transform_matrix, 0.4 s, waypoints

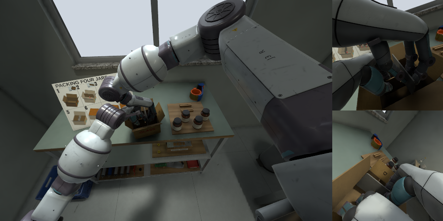R 616 -25 982, -17 -6 -98, 8 -100 4, 0, tips 22 49 153, 30 66 154, 6 67 154. L 646 37 937, 5 -25 -97, -100 -1 -4, 1, tips 21 -46 154, 29 -69 155, 6 -67 154. Base. Head -14 46. Camera 162 -20 1498, 68 -17 -72, -25 -97 0
right matrix: 0.981 0.085 -0.172 0.616 0.076 -0.996 -0.056 -0.025 -0.176 0.042 -0.983 0.982; gripper: 0.000; thumb: 0.022 0.049 0.153; index: 0.030 0.066 0.154; middle: 0.006 0.067 0.154
left matrix: 0.003 -0.999 0.046 0.646 -0.967 -0.015 -0.255 0.037 0.255 -0.044 -0.966 0.937; gripper: 0.001; thumb: 0.021 -0.046 0.154; index: 0.029 -0.069 0.155; middle: 0.006 -0.067 0.154
base: 0.000 0.000 0.000
head: -0.251 0.800

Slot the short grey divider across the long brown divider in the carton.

right thumb: 0.024 0.071 0.144; index: 0.029 0.052 0.148; middle: 0.007 0.059 0.150
left gripper: 0.016; thumb: 0.022 -0.037 0.153; index: 0.029 -0.079 0.155; middle: 0.006 -0.077 0.154
head: -0.251 0.798
